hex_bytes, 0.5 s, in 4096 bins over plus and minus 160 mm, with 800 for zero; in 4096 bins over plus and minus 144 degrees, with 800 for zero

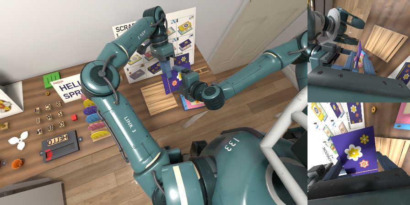R 127 542 323, -38 62 69, 29 79 -54, 99. L 76 509 330, 30 79 -54, -38 61 69, 26. Base. Camera 1596, 4 93 36, 100 -4 0

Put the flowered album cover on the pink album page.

97093479F77A81382237D8997F771679880F814C40800800800
